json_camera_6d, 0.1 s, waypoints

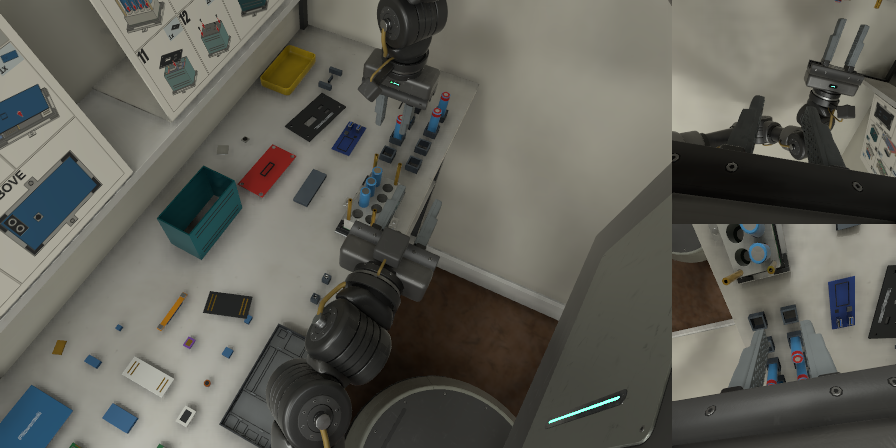R 99 -179 816, -2 51 86, -89 -40 21, 34. L 106 -28 618, 45 -76 47, -89 -39 21, 40. Base. Camera 1585, 2 -51 -86
{"right": {"position": [0.099, -0.179, 0.816], "rotation": [-0.448, 0.763, -0.466, -0.894, -0.395, 0.211], "gripper": 0.034}, "left": {"position": [0.106, -0.028, 0.618], "rotation": [-0.025, 0.514, 0.857, -0.895, -0.394, 0.210], "gripper": 0.040}, "base": [0.000, 0.000, 0.000]}

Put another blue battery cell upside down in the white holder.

{"right": {"position": [0.109, -0.204, 0.831], "rotation": [-0.447, 0.765, -0.463, -0.894, -0.392, 0.216], "gripper": 0.031}, "left": {"position": [0.106, -0.028, 0.618], "rotation": [-0.021, 0.507, 0.862, -0.894, -0.395, 0.211], "gripper": 0.040}, "base": [0.000, 0.000, 0.000]}
